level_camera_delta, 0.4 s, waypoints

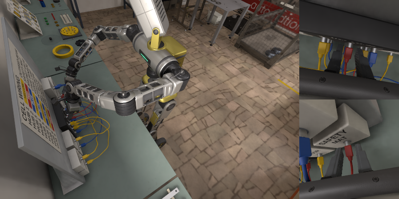R -521 850 664, -36 66 -66, -45 49 74, 25. L -386 756 431, -37 90 -22, -52 0 85, 25. Base. Camera 1743, 7 80 60, 100 -8 0

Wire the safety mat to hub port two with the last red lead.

R515388595508496502500 L538397501500503501500 B500500500
